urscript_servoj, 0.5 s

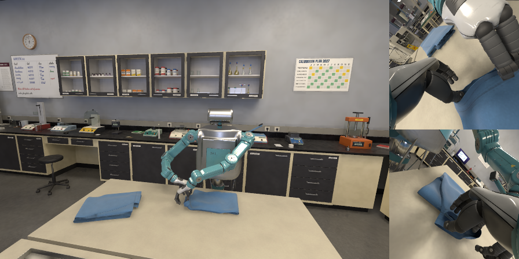R joints 2 47 -12 107 -83 70 104, 335 -220 51, 2 30 -95, 6 95 30, 34, tips 15 23 124, 21 71 125, 4 72 125. L joints 66 -23 -82 36 -107 48 152, 446 -223 45, 0 5 -100, -16 99 5, 34, tips 15 -22 125, 21 -71 125, 4 -71 125. Torso joints 339. Base. Camera 1591 50 778, -97 -17 -18, -17 98 1
servoj([0.0426, 0.8279, -0.2178, 1.8696, -1.4553, 1.2206, 1.8235]) # right
rq_move(166) # right
set_thumb([0.015, 0.023, 0.124]) # right
set_index([0.021, 0.071, 0.125]) # right
set_middle([0.004, 0.072, 0.125]) # right
servoj([1.1565, -0.4009, -1.4336, 0.6339, -1.8608, 0.8343, 2.6610]) # left
rq_move(165) # left
set_thumb([0.015, -0.022, 0.125]) # left
set_index([0.021, -0.071, 0.125]) # left
set_middle([0.004, -0.071, 0.125]) # left
set_torso([0.339])
set_base([0.000, 0.000, 0.0000])

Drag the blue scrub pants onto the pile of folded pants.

servoj([-0.0001, 0.8843, -0.1733, 1.9354, -1.4514, 1.2074, 1.8825]) # right
servoj([1.1784, -0.3369, -1.4877, 0.7687, -1.8232, 0.7654, 2.7347]) # left
set_middle([0.004, -0.072, 0.125]) # left
set_torso([0.340])
